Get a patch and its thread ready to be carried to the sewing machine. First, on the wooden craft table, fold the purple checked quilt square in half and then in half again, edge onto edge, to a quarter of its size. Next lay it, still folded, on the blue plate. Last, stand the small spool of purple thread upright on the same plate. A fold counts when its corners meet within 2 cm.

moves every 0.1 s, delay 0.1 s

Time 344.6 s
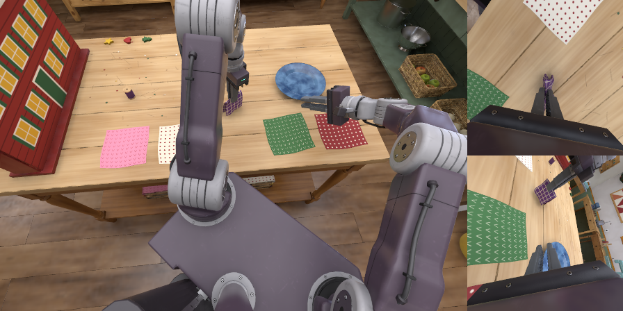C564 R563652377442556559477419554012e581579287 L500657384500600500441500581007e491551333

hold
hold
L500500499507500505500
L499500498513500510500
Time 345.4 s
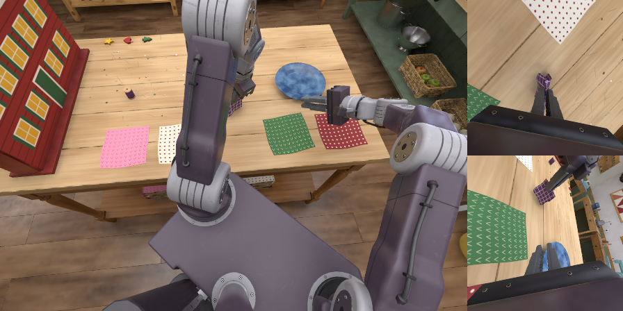C564 R563652377442556559477419554012e581579287 L500658384481595525444469577007e497546325

L504504494515500511500
L507506491515500511500
L509508488514500510500
L510508487512500508500
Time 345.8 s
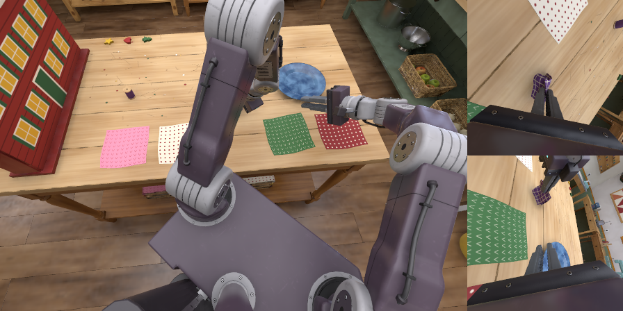C564 R563652377442556559477419554012e581579287 L502660381469585542451447569007e504547323

L507504492508500505500
hold
hold
L499499499
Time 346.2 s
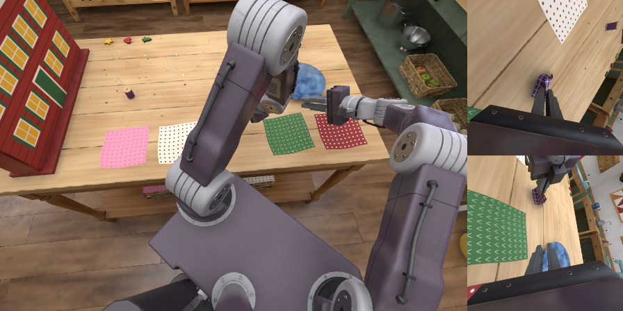C564 R563652377442556559477419554012e581579287 L504662378464579550454438564007e512550323

hold
hold
L502495496505500503500
L504492493510500507500
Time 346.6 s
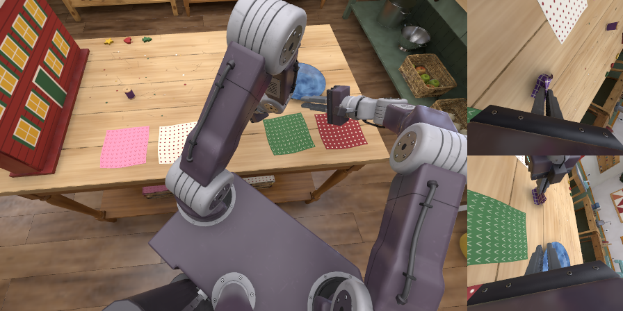C564 R563652377442556559477419554012e581579287 L504662378464578550454438564007e512550323

L506490491512500508500
L506490491511499508500
L505490492510499507500
L504491494508500506500
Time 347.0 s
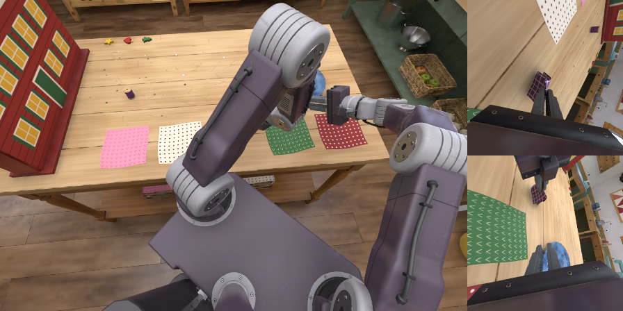C564 R563652377442556559477419554012e581579287 L507657375455563563463422551007e522554319

L502493496505500504500
L500497498
hold
hold
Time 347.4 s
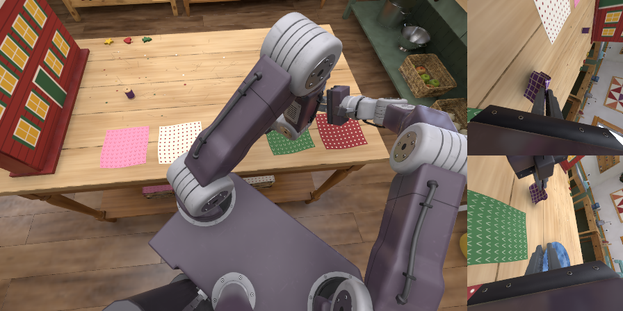C564 R563652377442556559477419554012e581579287 L507656374453559566466419547006e524555317

hold
hold
L499499499
hold
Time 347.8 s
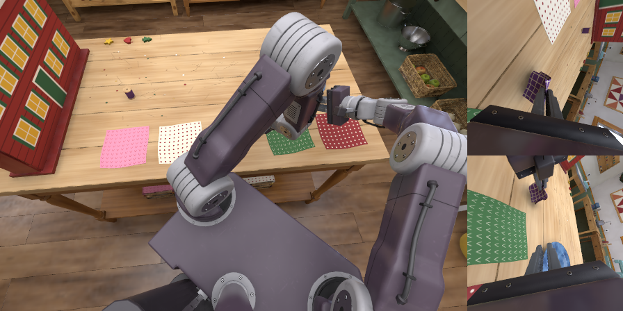C564 R563652377442556559477419554012e581579287 L507656374453559566465419548006e524555317

hold
hold
hold
hold
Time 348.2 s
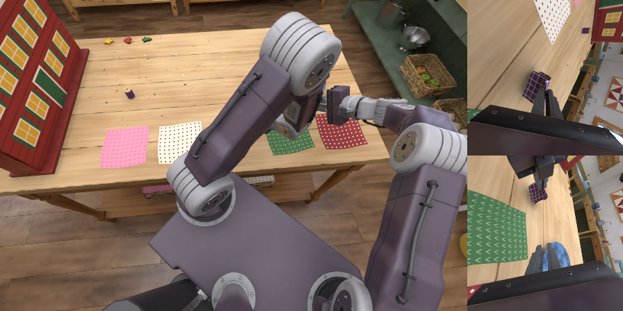C564 R563652377442556559477419554012e581579287 L507656374453559566465419548006e524555317

hold
hold
hold
hold
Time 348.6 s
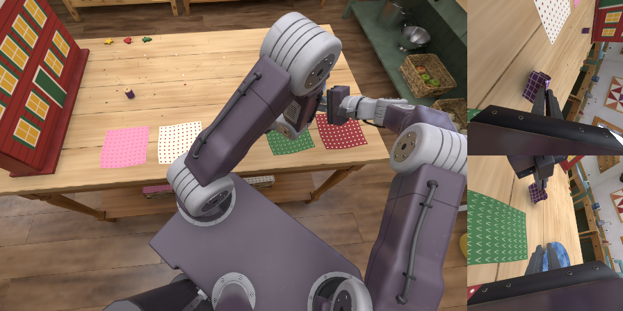C564 R563652377442556559477419554012e581579287 L507656374453559566465419548006e524555317

R503499496 L499496501494503500500
R507499492500501500500 L499492504488506501500
R514499486501502500500 L499490505485508502500
R521499480501503501500 L499491506484510502500
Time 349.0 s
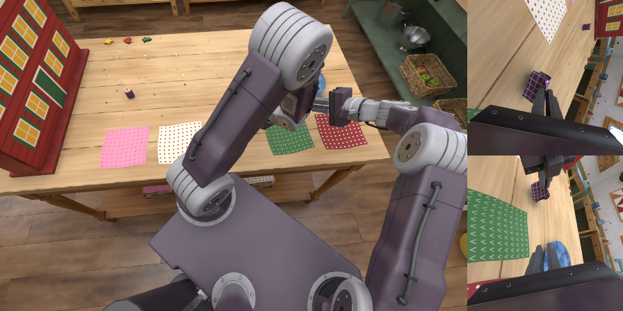C564 R565652375443556560478419554012e582578286 L507654375455566561469425558006e520551317

R528499473501504501500 L500492505486509502500
R533499469501504501500 L500494505490508502500
R537499465501504501500 L500495504491508502500
R540499463501505501500 L500495504492508502500
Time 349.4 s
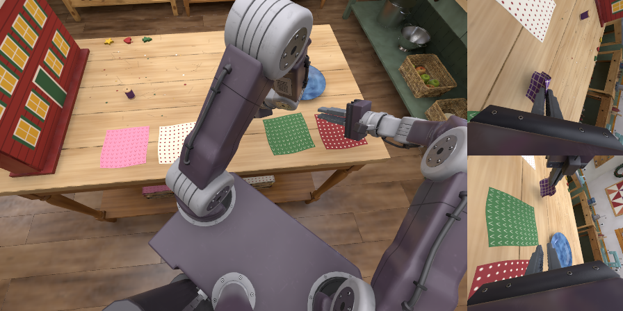C564 R580652362446554565483417554012e590571279 L507651378461576552481438576006e510546317

R541499462501505501500 L500495504492509502500
R541500462501505501500 L500495505492510502500
R538500464501504501500 L501495506492510502500
R535500467501504501500 L500495506491510502500
